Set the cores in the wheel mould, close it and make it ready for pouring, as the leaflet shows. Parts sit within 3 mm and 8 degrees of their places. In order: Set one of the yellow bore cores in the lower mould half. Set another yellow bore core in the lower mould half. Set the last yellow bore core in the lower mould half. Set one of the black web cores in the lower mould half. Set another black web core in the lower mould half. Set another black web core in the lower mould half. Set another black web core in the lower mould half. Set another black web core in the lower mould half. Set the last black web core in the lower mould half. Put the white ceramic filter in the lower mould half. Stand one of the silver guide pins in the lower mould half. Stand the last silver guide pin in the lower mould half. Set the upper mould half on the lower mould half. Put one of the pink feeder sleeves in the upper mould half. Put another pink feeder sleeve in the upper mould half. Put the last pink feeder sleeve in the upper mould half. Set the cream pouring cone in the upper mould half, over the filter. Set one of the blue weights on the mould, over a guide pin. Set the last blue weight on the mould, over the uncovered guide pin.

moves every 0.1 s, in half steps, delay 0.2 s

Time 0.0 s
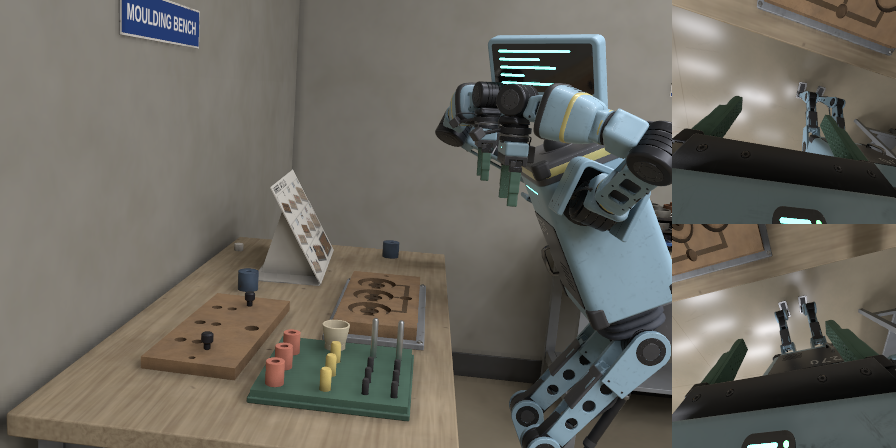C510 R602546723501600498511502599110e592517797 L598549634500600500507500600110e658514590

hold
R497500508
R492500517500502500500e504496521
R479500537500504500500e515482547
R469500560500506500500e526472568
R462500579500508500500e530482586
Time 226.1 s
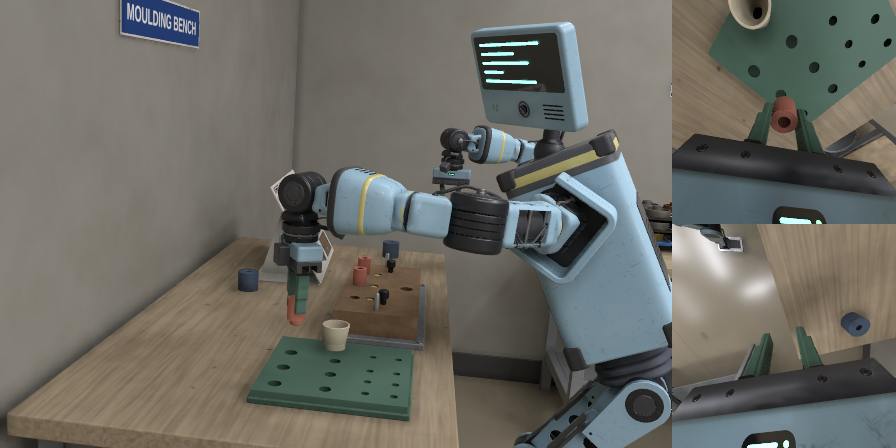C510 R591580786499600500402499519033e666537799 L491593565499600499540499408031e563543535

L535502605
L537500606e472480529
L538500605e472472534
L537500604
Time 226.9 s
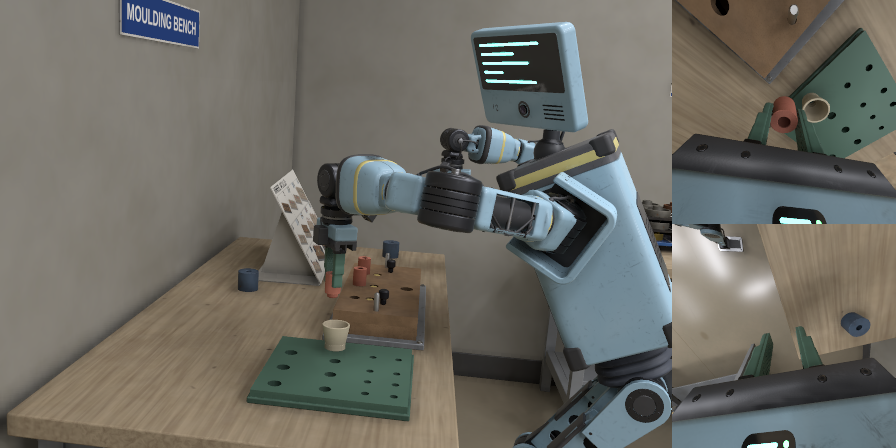C510 R591580786499600500402499519033e666537799 L507593610499600499540500408031e552536547

L535506600e465476569
L532512593e468484568
L525522572
L516530548
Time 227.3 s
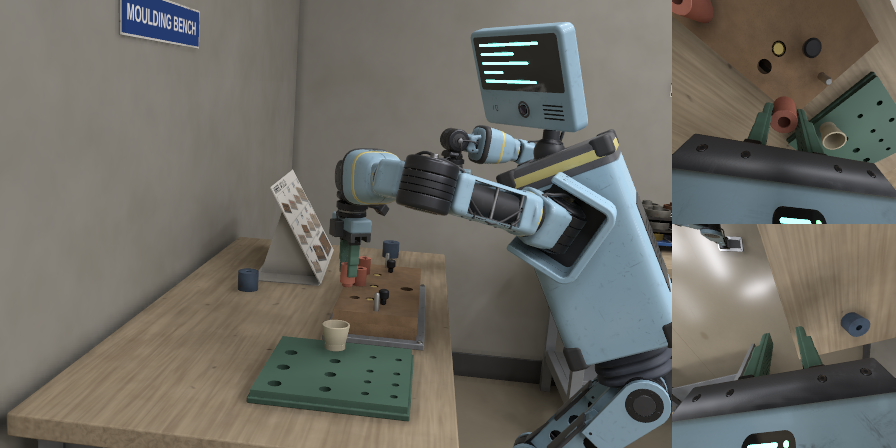C510 R591580786499600500402499519033e666537799 L515594632499600499540500408031e544531561

L506532522
L501528506
L500516500
hold
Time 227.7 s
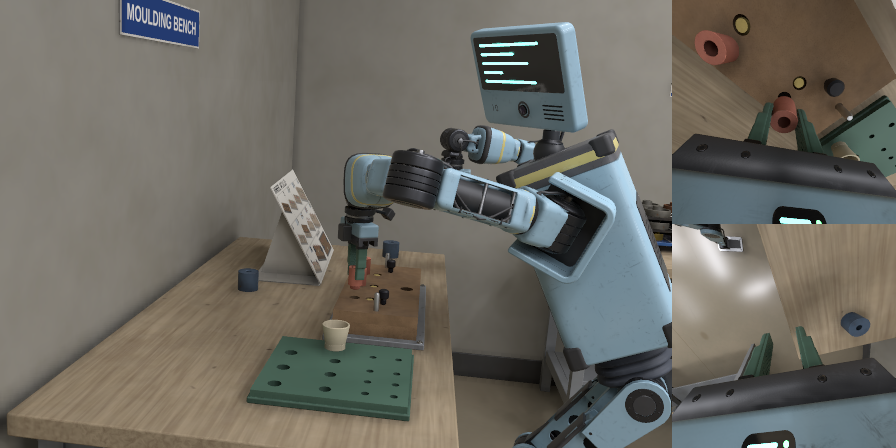C510 R591580786499600500402499519033e666537799 L519600644499600500540500408031e540532570

hold
hold
hold
L500502497
L500504497
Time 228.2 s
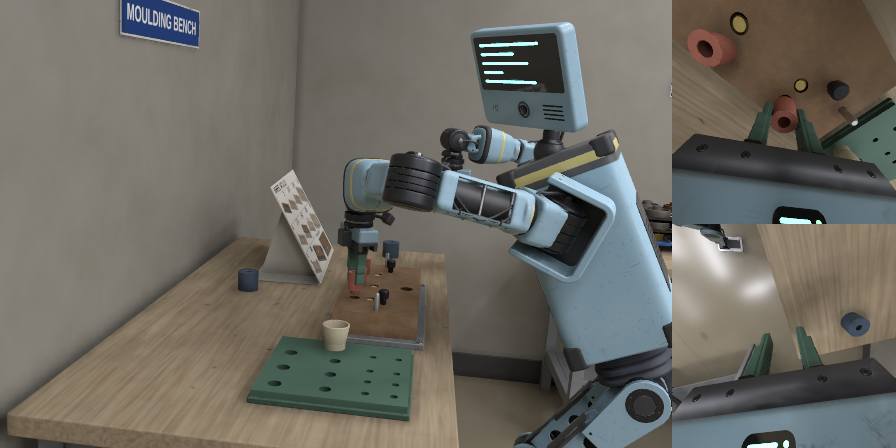C510 R591580786499600500402499519033e666537799 L519602644499600500539500408031e540533570

L501508498
L500510500
L500510500
L500508500
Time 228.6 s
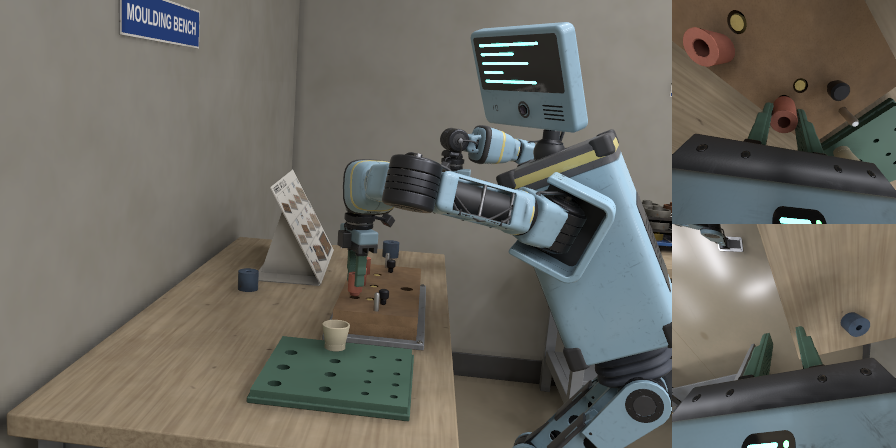C510 R591580786499600500402499519033e666537799 L519603644499600500539500408031e540533570

L500510500
L500510500
L498510499
L498508499
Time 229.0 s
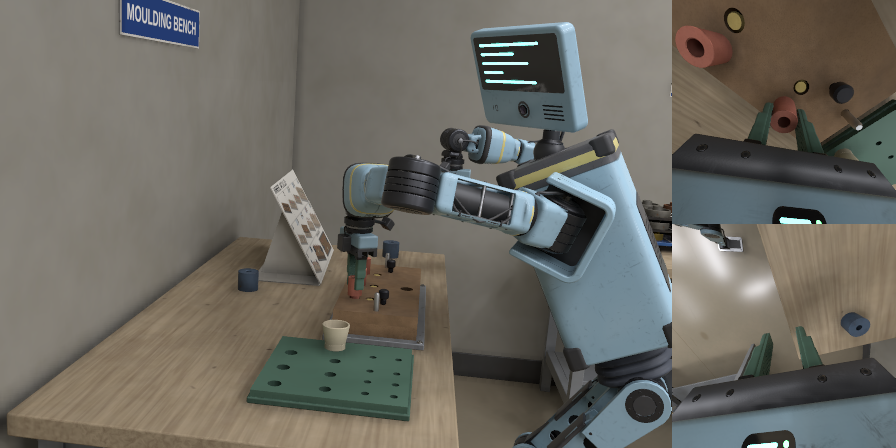C510 R591580786499600500402499519033e666537799 L519605644500600500539500408031e539534570

hold
L500502500
hold
hold
L498500499500500500514
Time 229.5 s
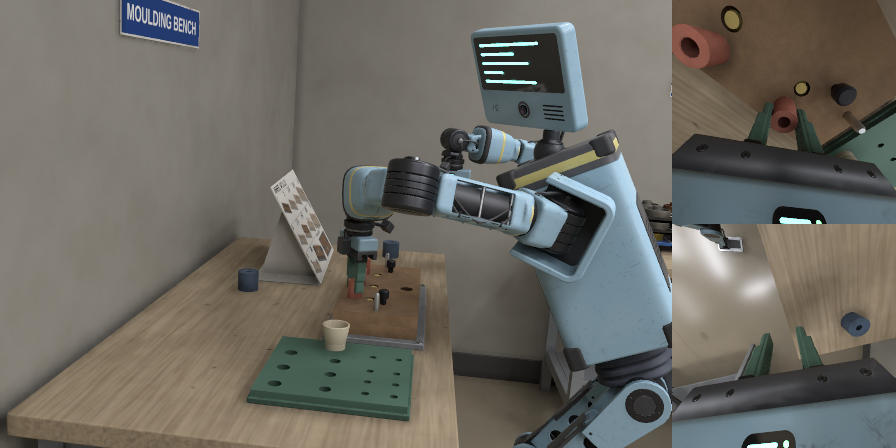C510 R591580786499600500402499519033e666537799 L519607644500600500539500408031e539535570

L498500499500500500511
hold
hold
L502498501
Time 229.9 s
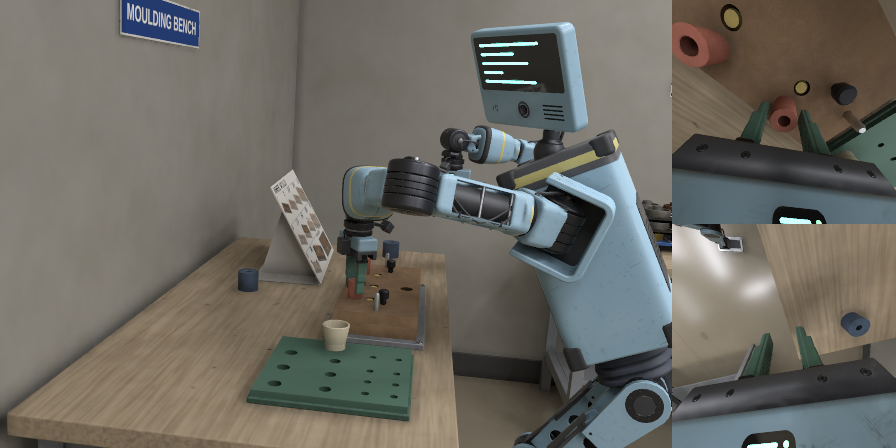C510 R591580786499600500402499519033e666537799 L519607643499600500539500408042e539535570

L502490501
L500476500
L500462500
L500454497
L499450489500502500500e513474487
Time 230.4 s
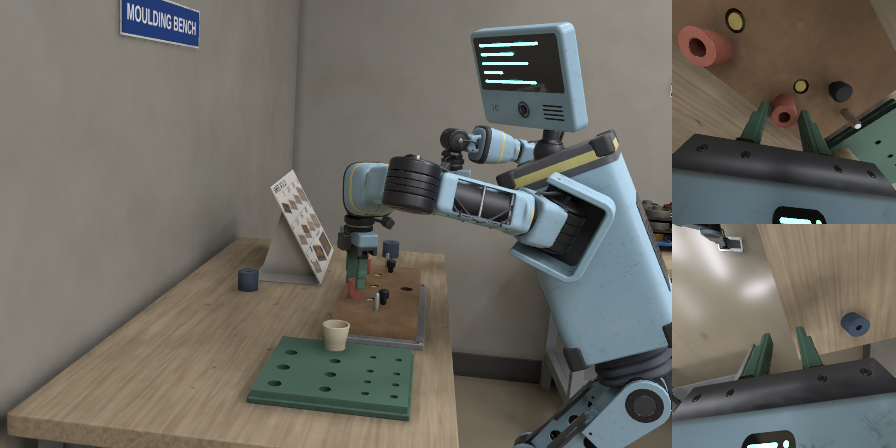C510 R591580786499600500402499519033e666537799 L519603644499600500539501408042e539534570

L495450474500506500530
L491466446498510499500
L486486419498514499500
L483498401500518500500
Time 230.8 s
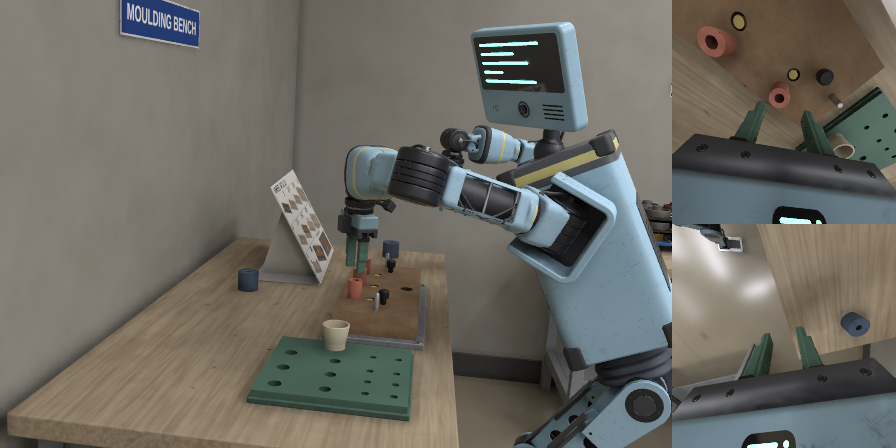C510 R591580786499600500402499519033e666537799 L518593640499600500537500407058e542529567

L482500395500520500500
L482500395500520500500
L482500395498520499500e549520437
L482500395498520499500
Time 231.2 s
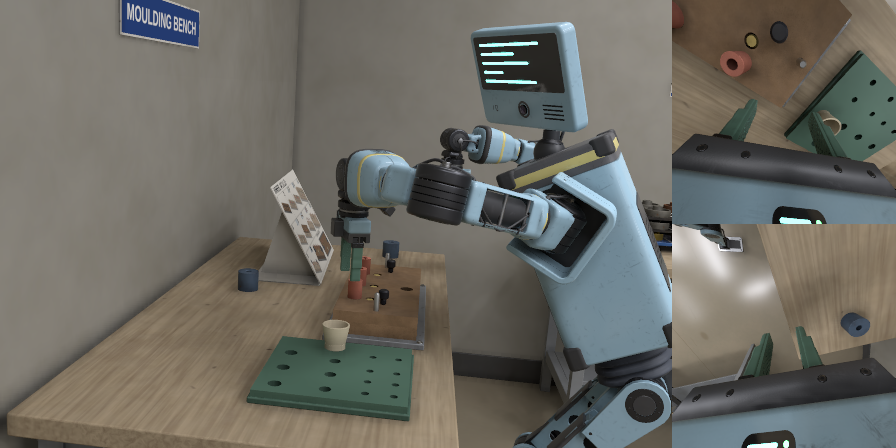C510 R591580786499600500402499519033e666537799 L514592618500600500524500403072e550534551

L483502401500518500500
L484512415499516502500
L489528436497512500500
L494548465
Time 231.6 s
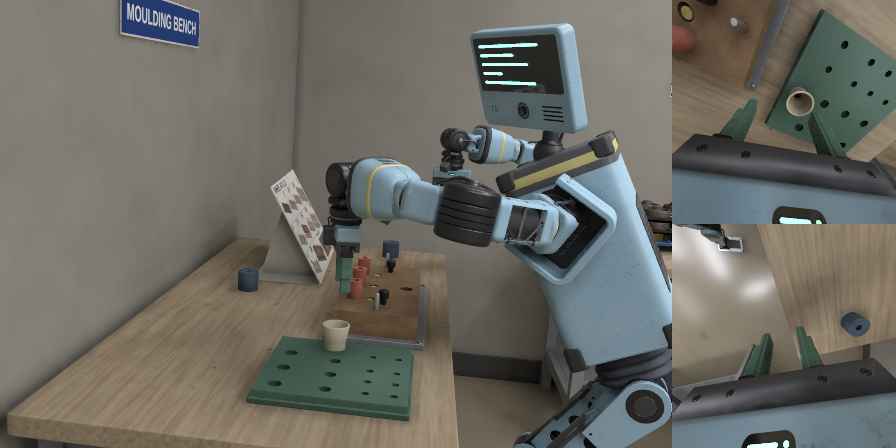C510 R591580786499600500402499519033e666538799 L510592596500600500510500401072e560540539

L497562488500502500500
L500552497
L498534499
L500516500
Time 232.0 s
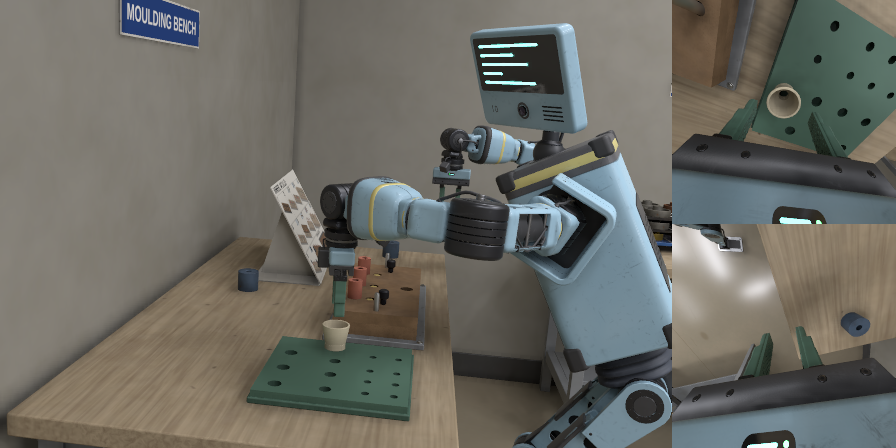C510 R591580786499600500402499519033e666538799 L509603590500600499505499400072e564545535

hold
hold
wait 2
L500508500
L497516500
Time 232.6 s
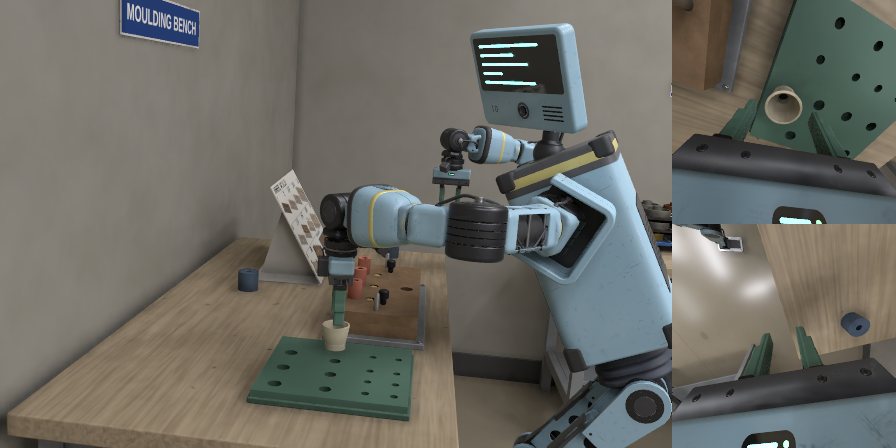C510 R591580786499600500402499519033e666538799 L509606589500600499505499400072e564546535

L497528500e496496505
L499534502
L500528500
L500522500
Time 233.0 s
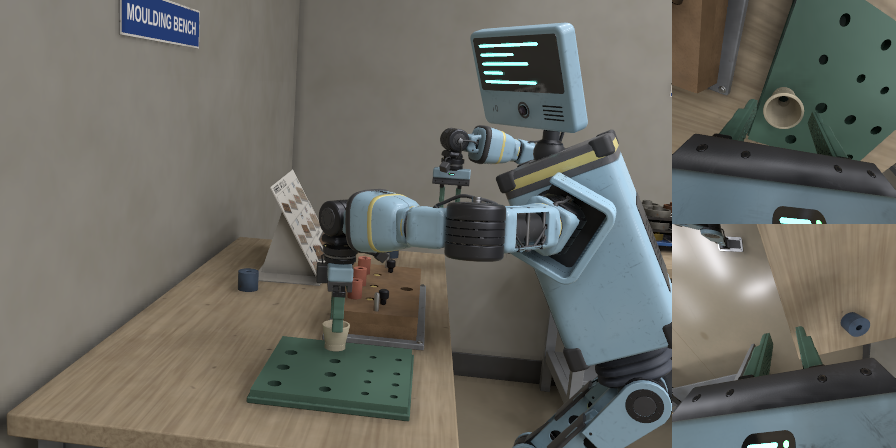C510 R591580786499600500402499519033e666537799 L509610590500600499505499400072e563546535

L498510499
hold
L500500500
L502500501500500500460
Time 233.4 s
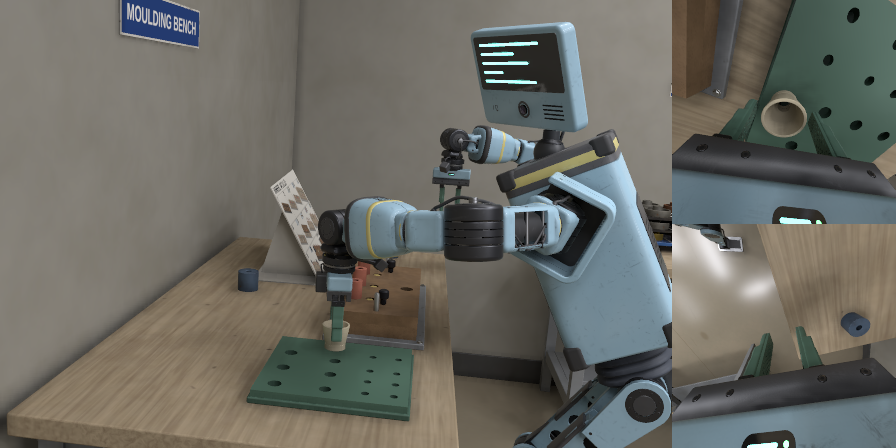C510 R591580786499600500402499519033e666537799 L509614589500600499505499400072e563547535

L500500500500500500460
L500500500500500500460
L500500500500500500460
L500500500500500500490
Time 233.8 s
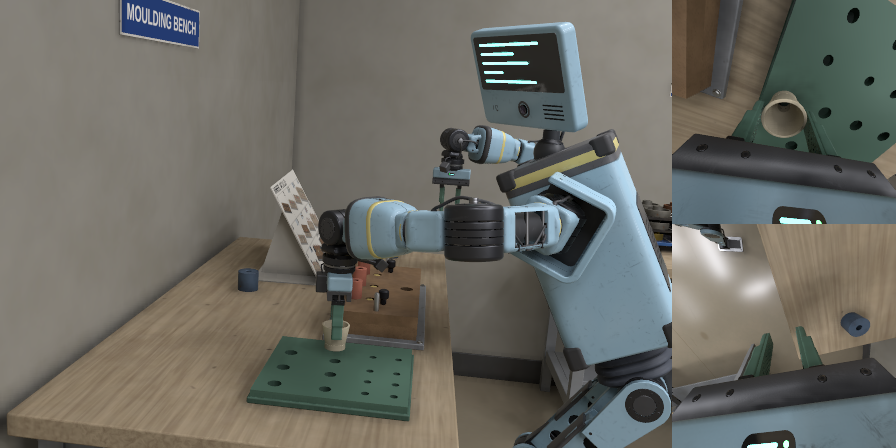C510 R591580786499600500402499519033e666537799 L509614589500600499505499400054e563547535

L500500500500500500490
L500500500500500500490
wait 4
L500488500
L500472500
L500450503
L504430505
L509412517
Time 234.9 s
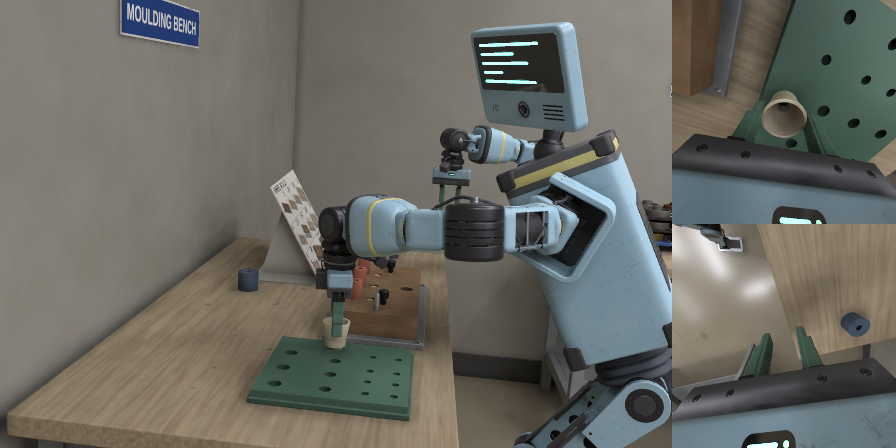C510 R591580786499600500402499519033e666537799 L509611589500600499505499400054e563546535

L518404532
L529418555e481466521
L540438573e475462529
L547464589e470462535
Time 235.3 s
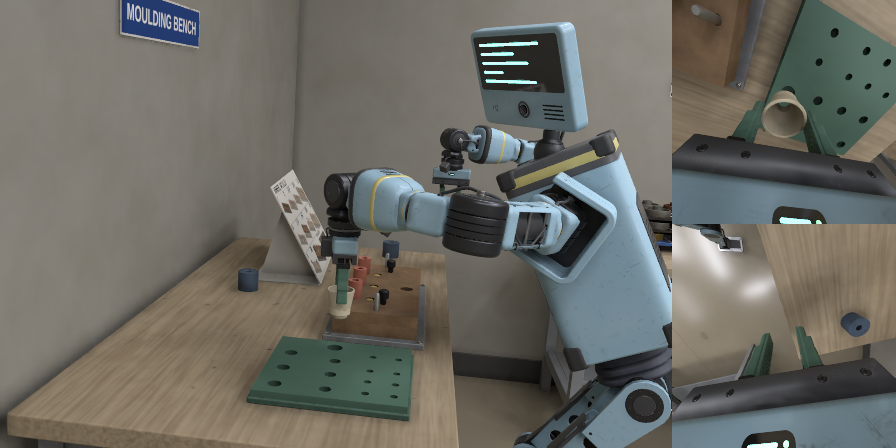C510 R591580786499600500402499519033e666537799 L511594593499600500506500400054e563543536

L551484595e467468540
L553494596e464464550
L554500597e462466556
L553500599
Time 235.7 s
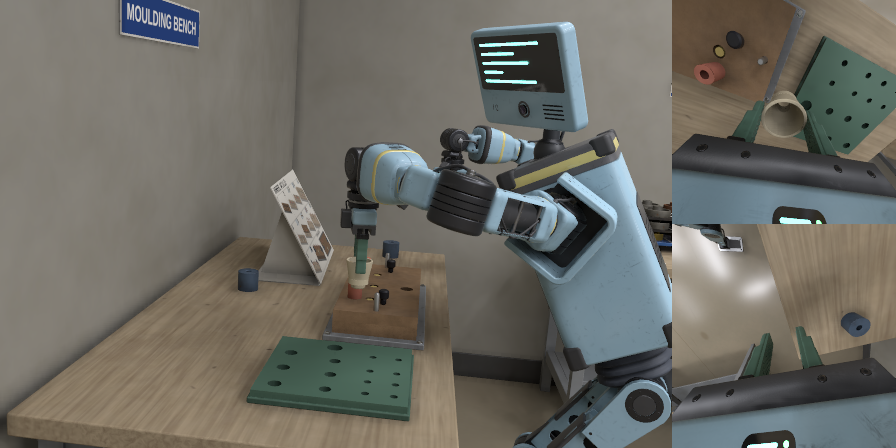C510 R591580786499600500402499519033e666537799 L521584611499600499506499400054e557535543

L551500597500500500500
L551500597
L553502599e466466587
L553502599e471466591
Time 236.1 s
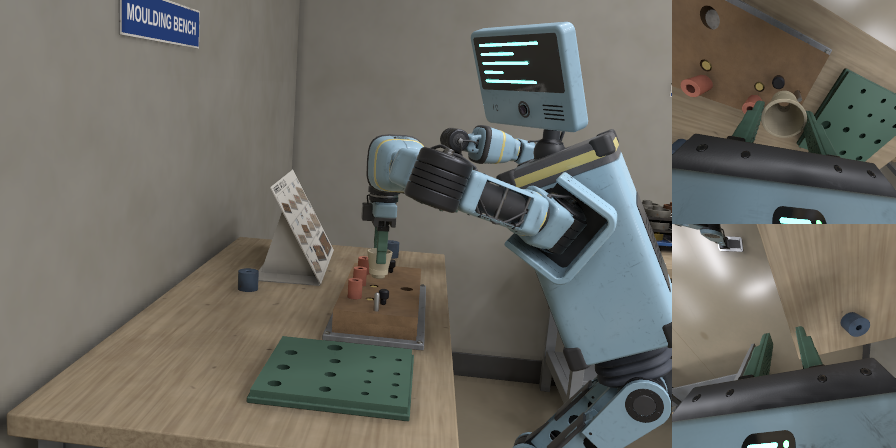C510 R591580786499600500402499519033e666537799 L532584632499600499506499400054e548528557

L551504597e474472596
L549516593e477482599
L546532585e481494594
L531548562
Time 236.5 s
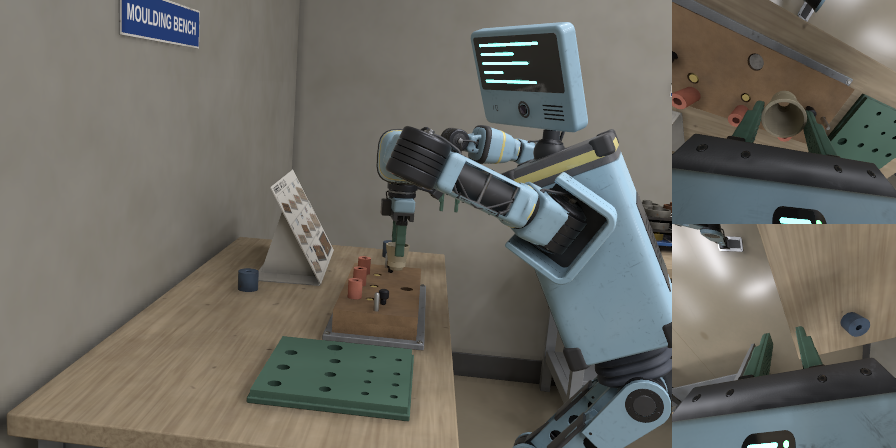C510 R591580786499600500402499519033e666537799 L544585654499600499506499400054e541521577

L518556536
L506548515
L500534503
L498516499
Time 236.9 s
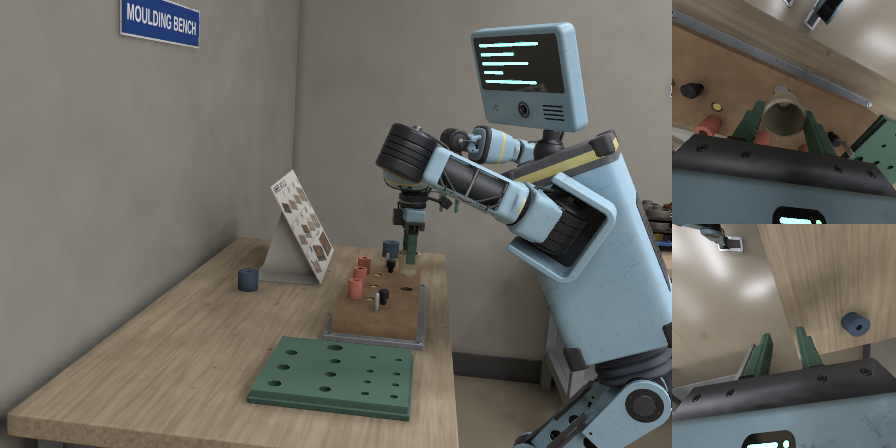C510 R591580786499600500402499519033e666537799 L551595667500600499506499400054e538522593

hold
L500500500
hold
hold
L501500498
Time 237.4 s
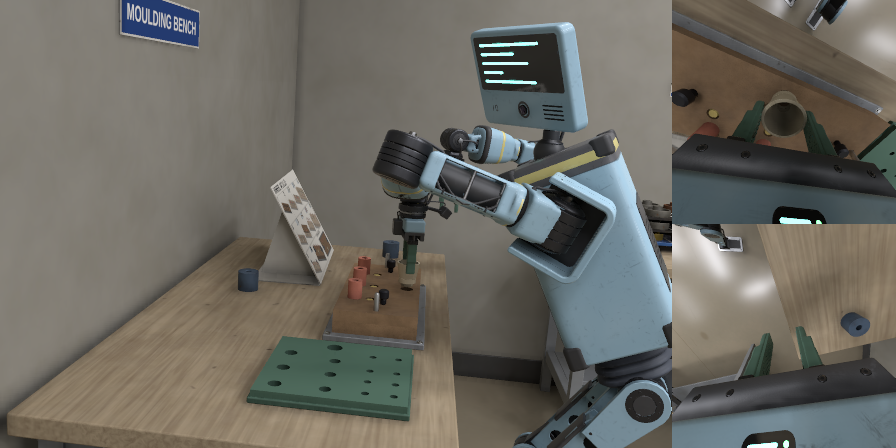C510 R591580786499600500402499519033e666537799 L551599668500600500505500400054e537524594

L503504500
L502508501
L500508500
L500508500
L500508500
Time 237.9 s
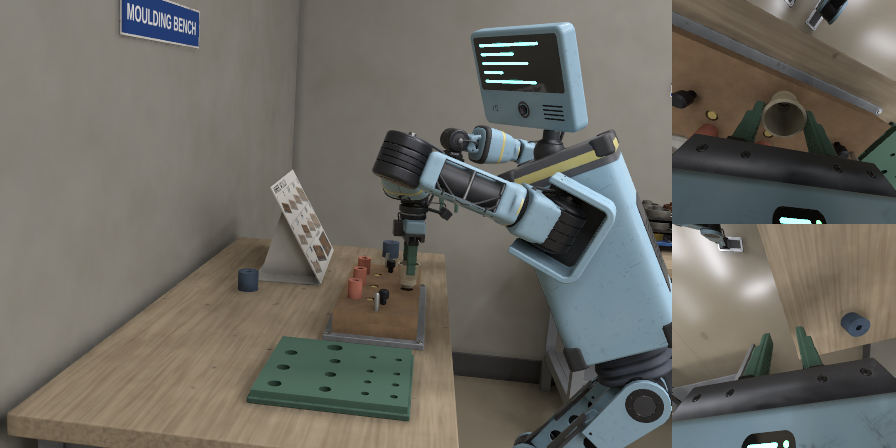C510 R591580786499600500402499519033e666537799 L552600668500600500505500400054e536525595

L500510500
L500510500
L500508500
L500506500
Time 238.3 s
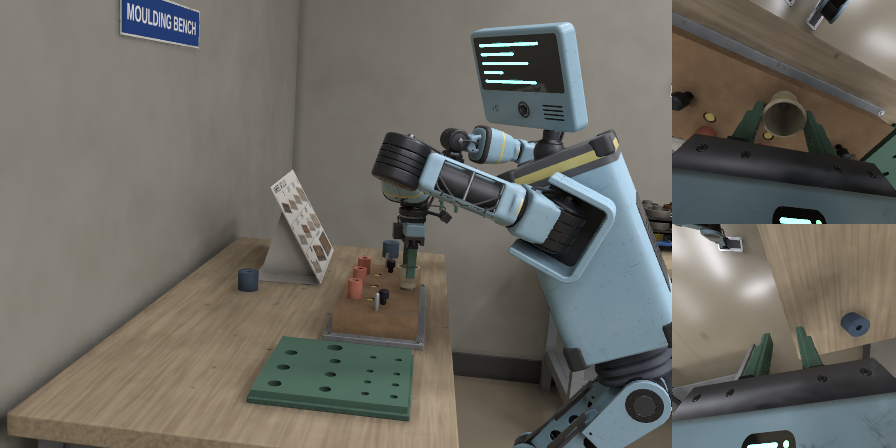C510 R591580786499600500402499519033e666537799 L552602668500600500505500400054e536526595

L500506500
hold
hold
L500500500
hold
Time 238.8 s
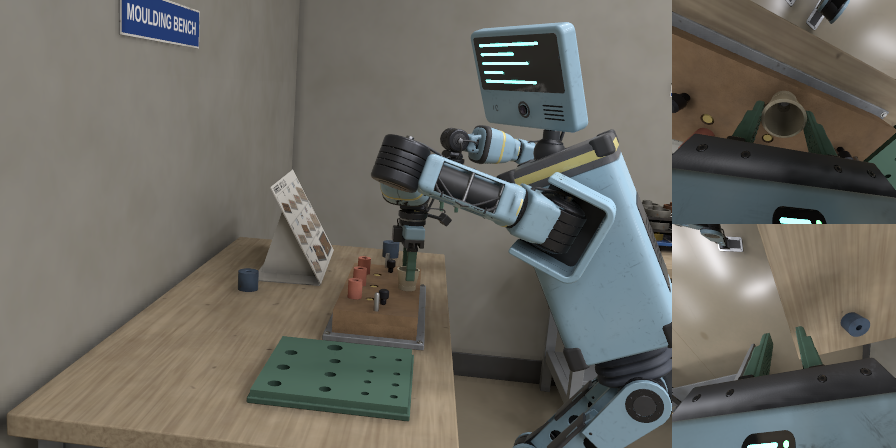C510 R591580786499600500402499519033e666537799 L552604668500600500505500400054e536527595

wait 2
R492500507500496500540 L500500500500500500514
R479500517500490500540 L500498500500500500511
R460500532500482500540 L500490500
R443500545500476500529 L500478500
R429502556500470500500 L501462498
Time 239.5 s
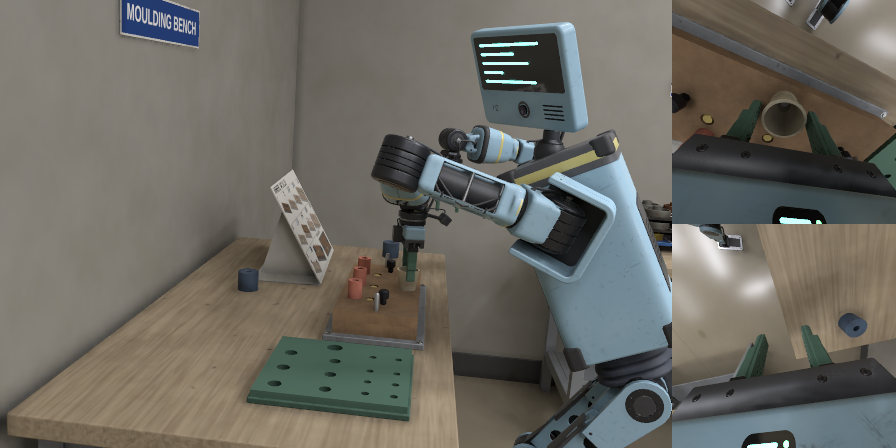C510 R589580788499600500401499516055e665537799 L552603668500600500505500400068e536527595

R421502563500464500500 L499448494
R417504565500462500500e417486484 L492432481
R417510565500464500500e411488477 L481426463
R421526563502466501500 L467436437
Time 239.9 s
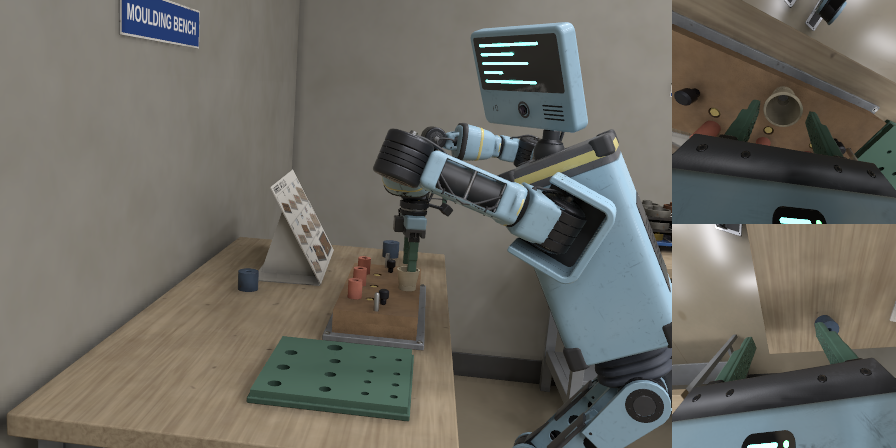C510 R574580799500600499400500494084e651534798 L552596667499600500505500400065e537523593

R428550558502468501500 L459456416e523498407
R446574544502474501500 L453478406e525512401
R462592529502482501500 L451492402e527526405
R482596517 L451500402e531534408
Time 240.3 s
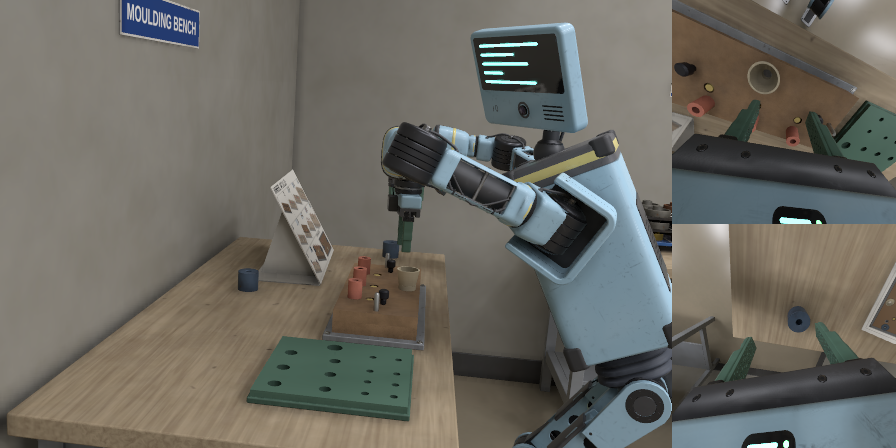C510 R558586813500600499405500469084e632535792 L545582655499600500506500400065e541520578

R494584505 L451500402e536532414
R500560503 L451500402e537532425
R502538501 L451500402e540534428
R500518500 L450500401e540534438
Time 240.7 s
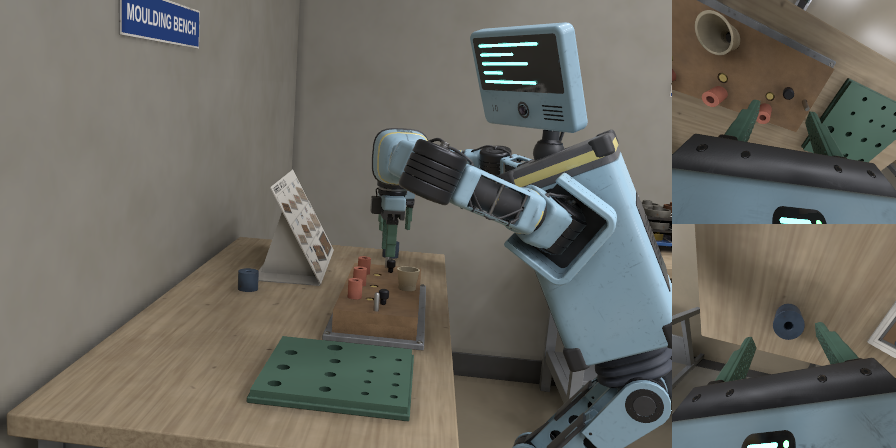C510 R552605817500600500408500461084e625544791 L534581634500600500506500400065e548527557

L450500404
L454500412
L460500424
L471500445
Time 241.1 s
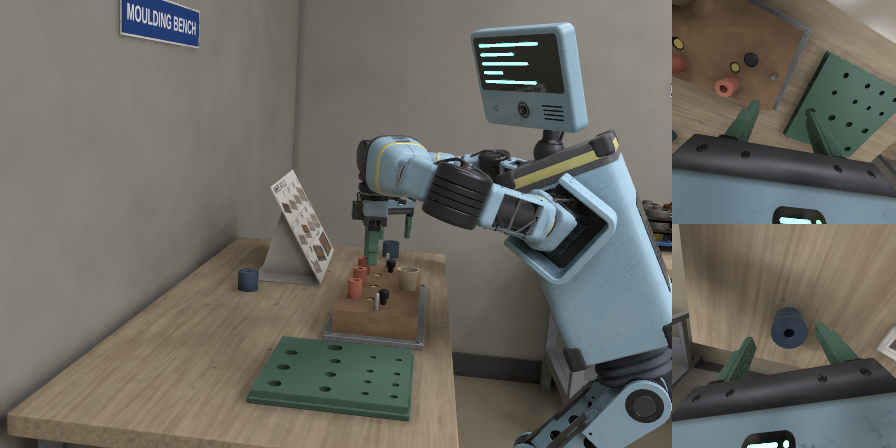C510 R553610817500600500408500461084e625546791 L524581612500600500506500400065e557534543

L483500467
L491500486
hold
hold
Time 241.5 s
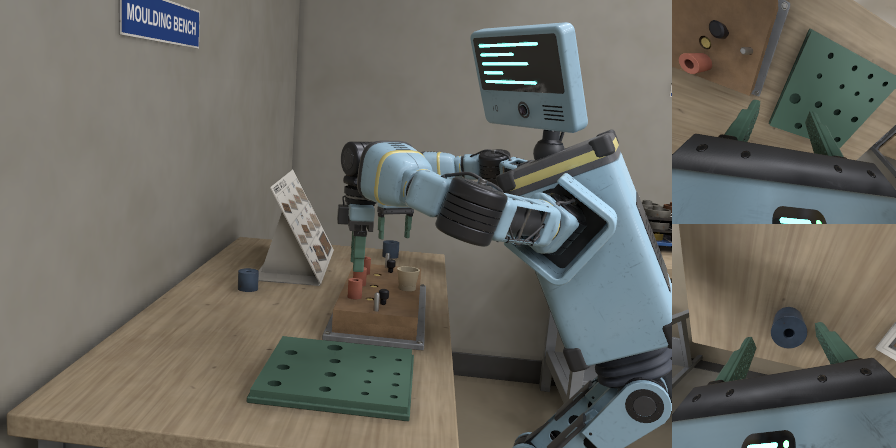C510 R552610817500600500408500461084e625546791 L517581600500600499506499400065e561539537

hold
hold
R496506499
R492514501
R489524501
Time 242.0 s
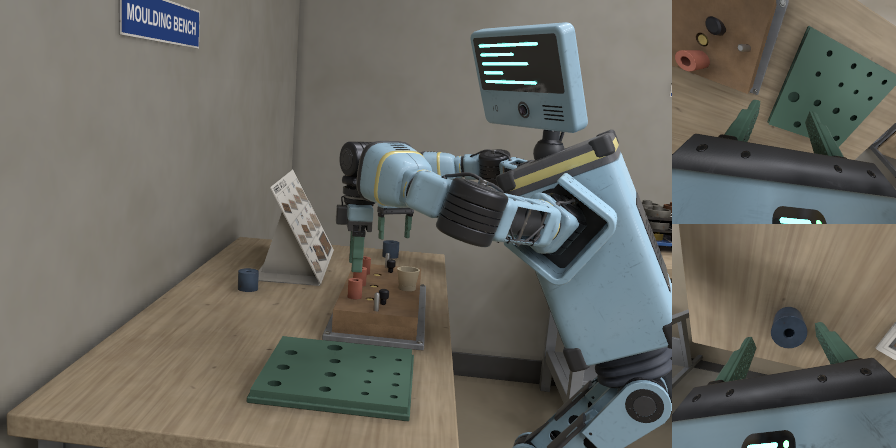C510 R552610817500600500408500461084e625546791 L517581599499600499506499400065e562539537

R492532501500498500500
R497538500
R500538500
R500530500
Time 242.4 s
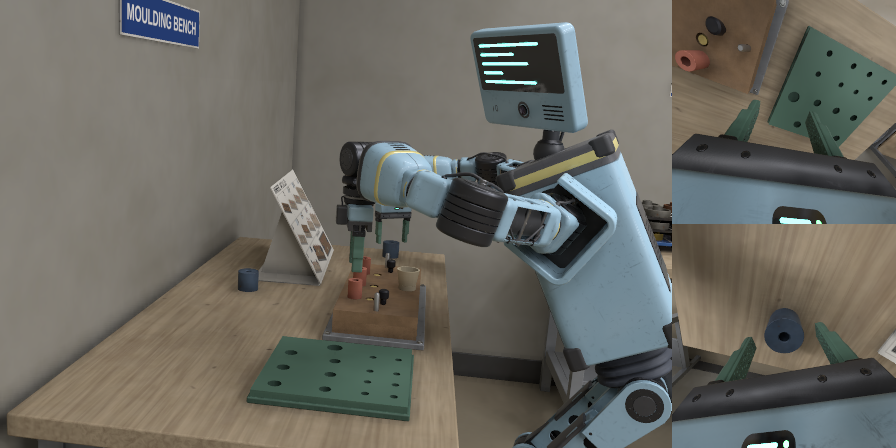C510 R551615817500600500408500461084e622548790 L517581599499600499506499400065e562539537

R500520500
R498510499
hold
R500500500
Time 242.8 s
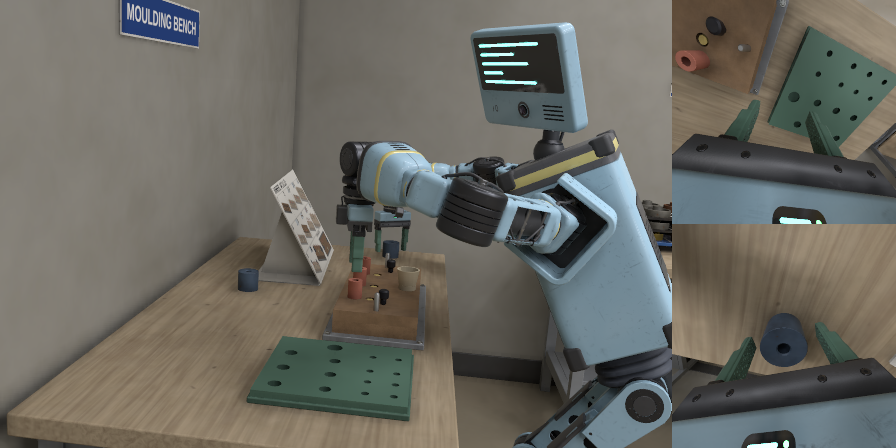C510 R551622817500600500408500461084e621552789 L517581599499600499506499400065e561539537

R502500501500500500460
R500500500500500500460
R500500500500500500460
R500500500500500500460
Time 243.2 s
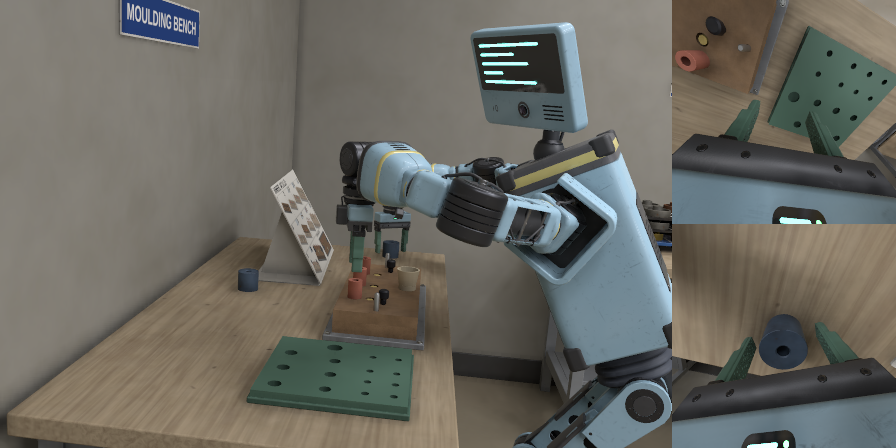C510 R550622817500600500408500461078e621552789 L517581599499600499506499400065e561539537

R500500500500500500460
R500500500500500500490
R500500500500500500490
R500500500501500498490
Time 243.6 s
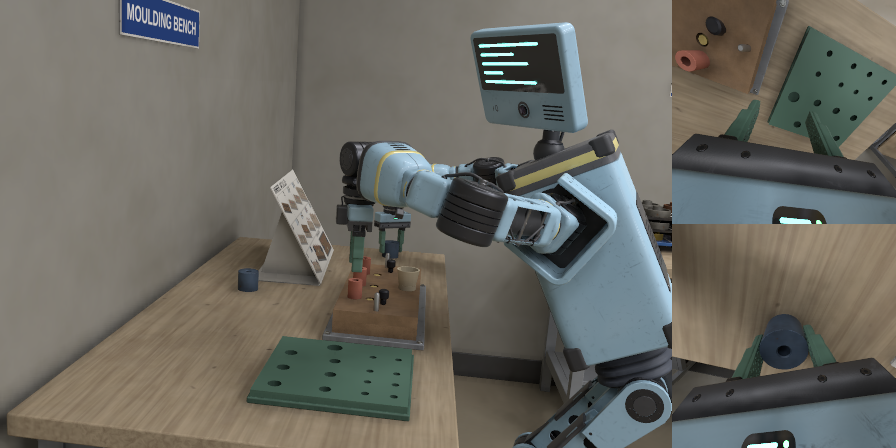C510 R550622817499600500408499461053e621552790 L517581599499600499506499400065e561539537

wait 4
R500488500
R500474500
R497444500 L501500498
R498420499
R498396496
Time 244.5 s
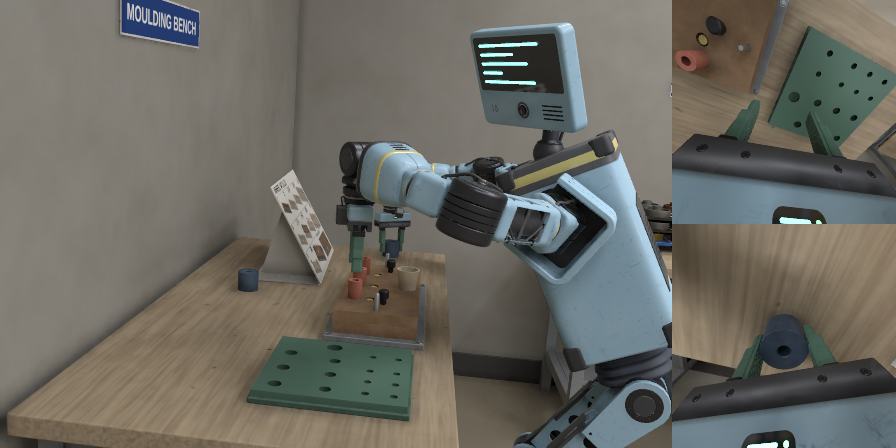C510 R551620817500600500408501461053e621551790 L517581600500600499506499400065e561539537

R499388492
R497392475
R497404455
R494424430e511454496
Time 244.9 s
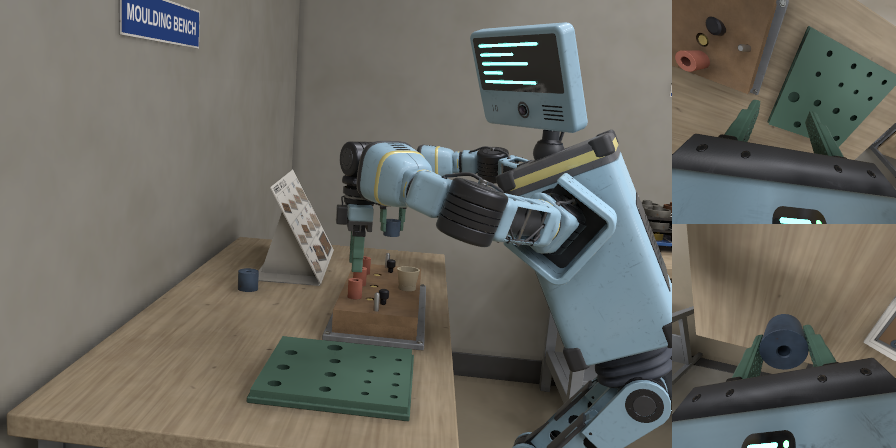C510 R550601816500600500408500461053e623542790 L517581599499600499506499400065e562539537

R493446411
R492468398
R492484393
R492492393
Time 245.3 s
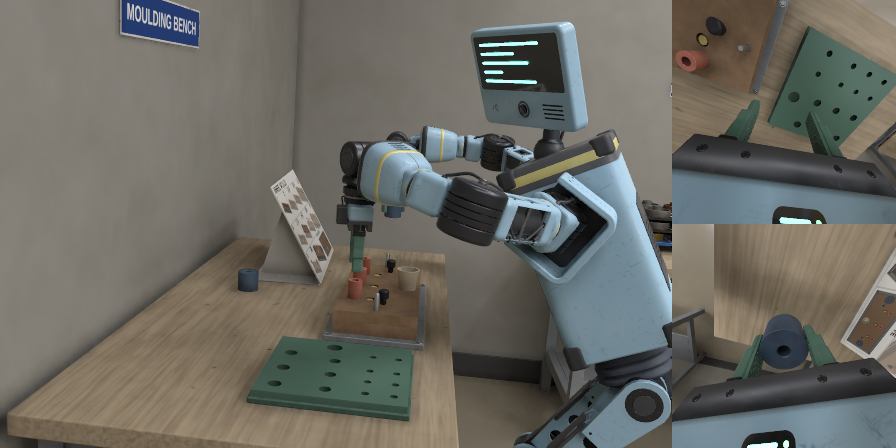C510 R549585803500600501408500461053e625533789 L517581599499600499506499400065e562538537

R492496393
R491496390e482482484
R491494390
R493494391
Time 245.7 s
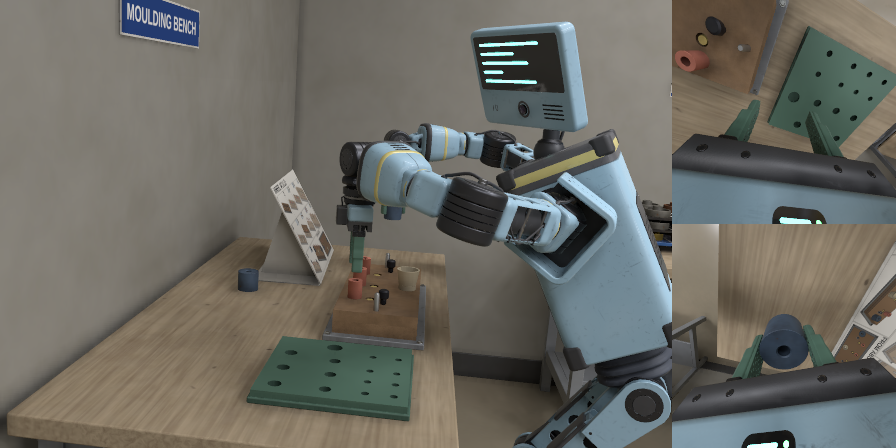C510 R547584780500600500408500461053e624531788 L517581599500600499506499400065e562539537

R492494393
R492496393
R492496393
R492496393e459486461
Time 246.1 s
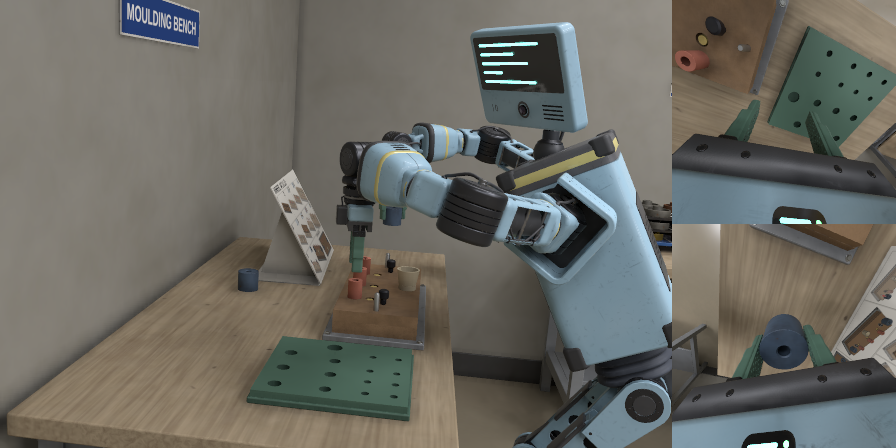C510 R546583756500600500408500461053e618528783 L517581599499600499506499400065e562539537

R492496393e458482456
R492500398e458484453
R495508405
R496520429
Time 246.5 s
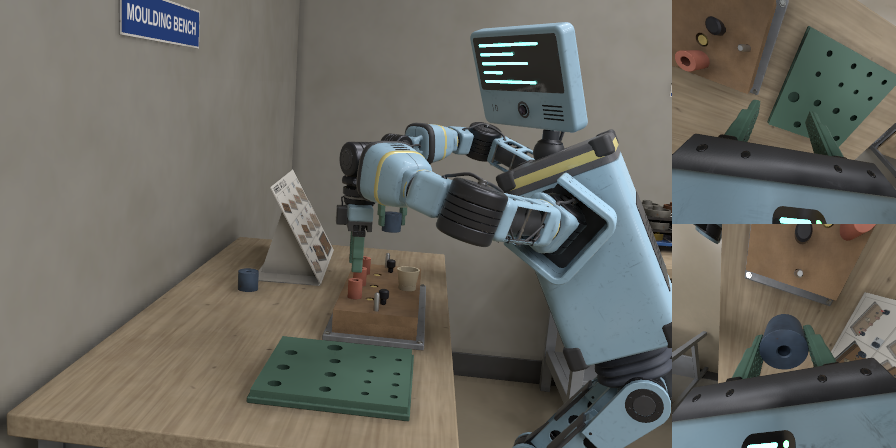C510 R544584733500600500408500461053e608525774 L517581599499600499506499400065e562539537

R497526458
R499526482
R499522494
R500510500
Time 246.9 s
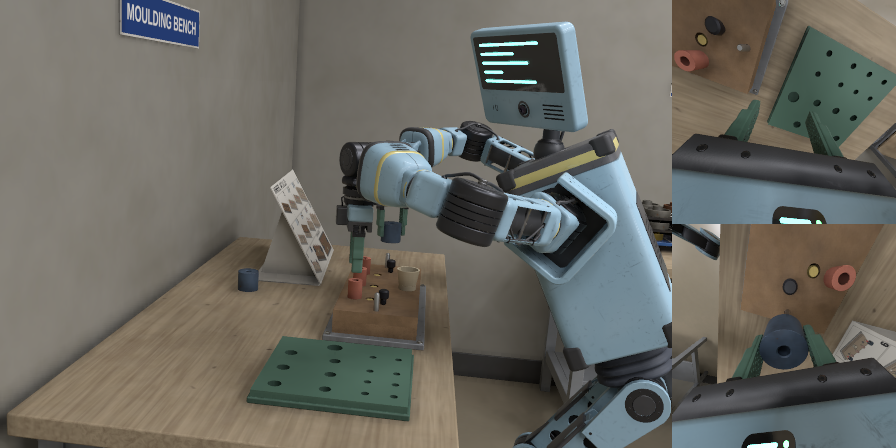C510 R543588717501600500408501461053e601525767 L517581599500600499506499400065e562539537

hold
hold
hold
hold
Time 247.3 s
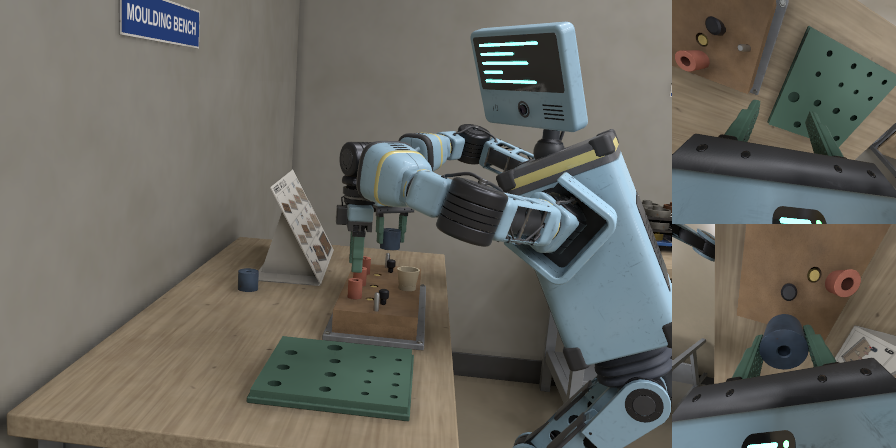C510 R543592717501600500408500461053e600527767 L517581599499600499506499400065e562539537

R500498500
R498500499
R498504499
R496504499
R496504499
R497504498
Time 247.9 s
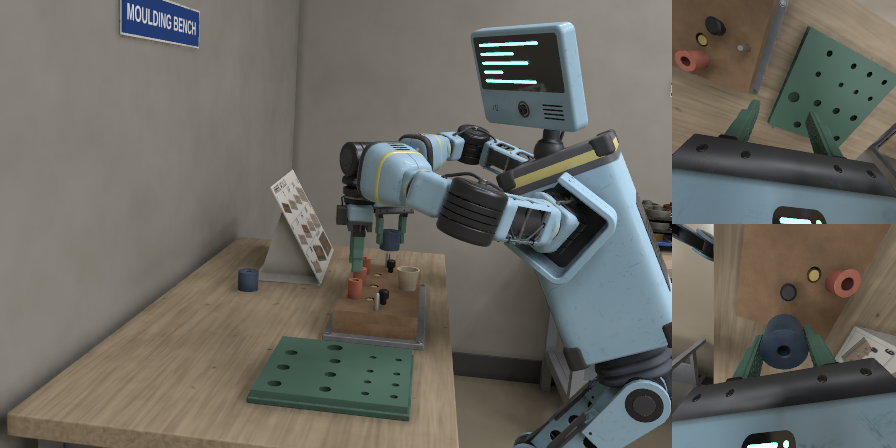C510 R542593717501600500408500461053e600528766 L517581599499600499506499400065e562539537

R500506497
R501506498
R501506498
R500506500
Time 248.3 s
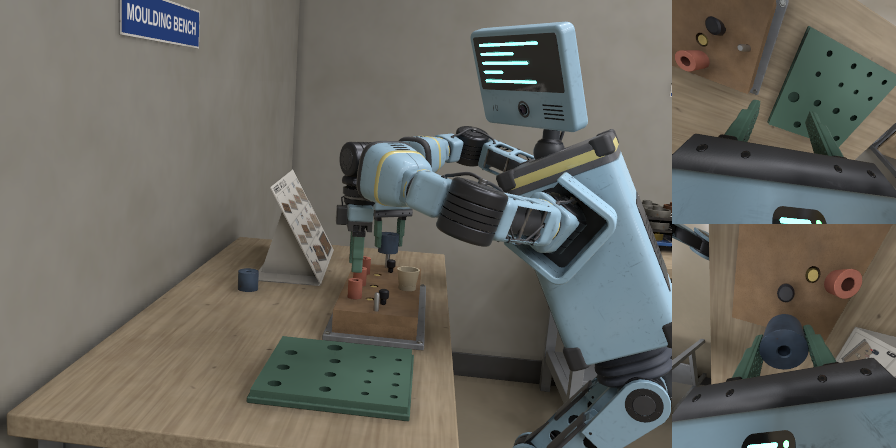C510 R541595716501600500408501461053e599529766 L517581599500600499506499400065e562539537

R500506500
R500506500
R502506501
R502506501
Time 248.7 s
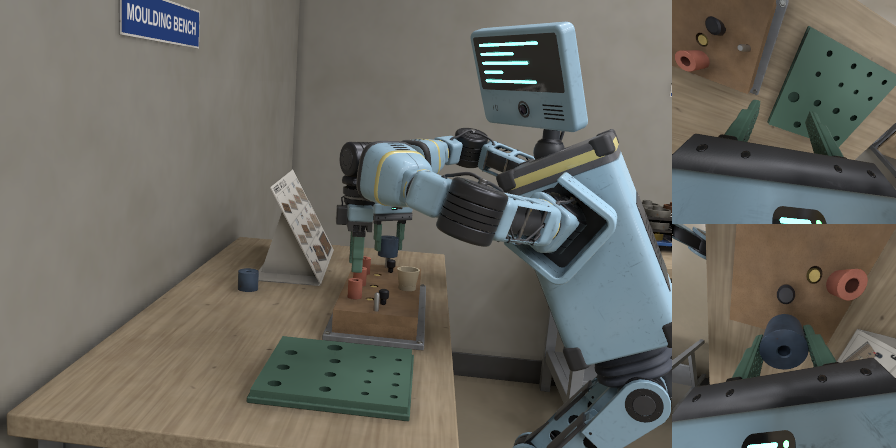C510 R541597716501600500408501461053e599530766 L517581599500600499506499400065e562539537

R500506500
R501506498
R501506498
R500506500
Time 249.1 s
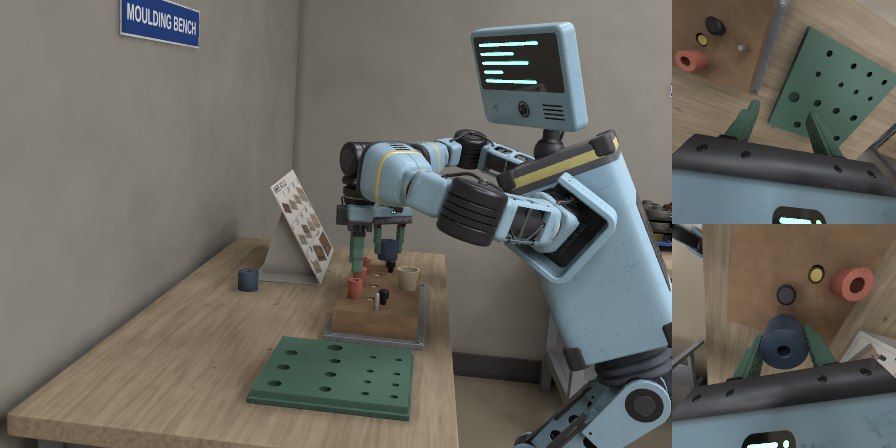C510 R541600717501600500408500461053e598531766 L517581599500600499506499400065e562539537

R500506500
R500504500
R500504500
R500506500
